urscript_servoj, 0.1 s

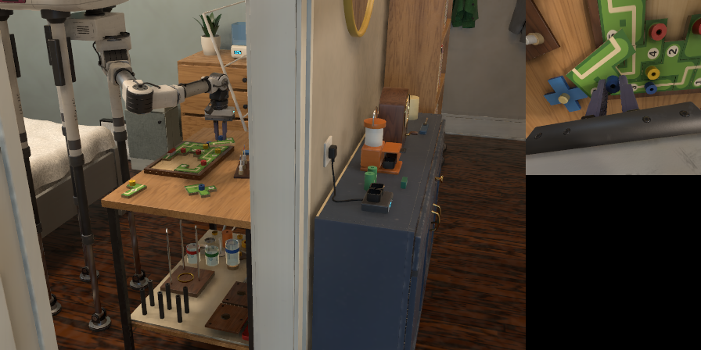R joints 51 80 -96 121 78 -91 -27, 643 76 62, 0 0 -100, -99 -13 0, 19. Torso joints 675. Base. Camera 1566 -1974 820, -32 87 -38, 94 34 -1
servoj([0.8871, 1.3957, -1.6700, 2.1139, 1.3661, -1.5798, -0.4711])
rq_move(210)
set_torso([0.675])
set_base([0.000, 0.000, 0.0000])

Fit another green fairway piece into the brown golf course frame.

servoj([0.9687, 1.4095, -1.6846, 2.1658, 1.3779, -1.5682, -0.6651])
rq_move(252)
